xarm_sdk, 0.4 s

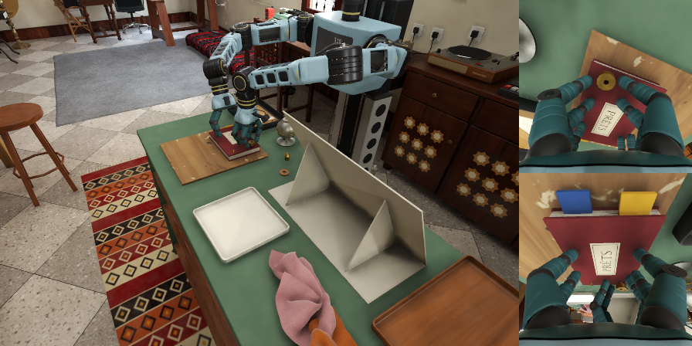R 535 -22 57, -1 40 -91, -100 -3 0, 74, tips 18 -45 131, 19 45 131, -19 46 132, -19 -46 132. L 502 66 52, 0 0 -100, 92 38 0, 34, tips 18 25 131, 19 -25 131, -19 -24 131, -19 25 131. Base. Camera 892 888 621, -37 -69 -62, -88 47 0
right.set_servo_cartesian([534.8, -21.6, 56.5, 180.0, 23.9, -88.4])
right.set_gripper_position(564)
right.move_thumb(18.0, -44.9, 131.2)
right.move_index(18.6, 45.4, 131.0)
right.move_middle(-18.6, 46.4, 131.5)
right.move_ring(-18.6, -46.1, 131.7)
left.set_servo_cartesian([501.5, 65.7, 51.9, -179.8, -0.1, 112.6])
left.set_gripper_position(255)
left.move_thumb(18.3, 24.5, 130.7)
left.move_index(18.6, -25.2, 131.0)
left.move_middle(-18.6, -23.8, 130.7)
left.move_ring(-18.6, 24.6, 130.7)
base.move(0.0, 0.0, 0.0)

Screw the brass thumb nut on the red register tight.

right.set_servo_cartesian([534.5, -21.2, 50.1, 180.1, 24.1, -88.3])
right.set_gripper_position(591)
right.move_thumb(19.0, -46.6, 131.3)
right.move_index(18.6, 47.1, 131.6)
right.move_middle(-18.6, 46.6, 131.5)
right.move_ring(-18.6, -46.3, 131.6)
left.set_servo_cartesian([513.1, 81.7, 50.8, -179.9, -0.1, 178.4])
left.set_gripper_position(173)
left.move_thumb(18.3, 17.5, 130.7)
left.move_index(18.6, -17.2, 131.0)
left.move_middle(-18.6, -19.8, 130.7)
left.move_ring(-18.6, 17.1, 130.7)
base.move(0.0, -0.1, 0.0)
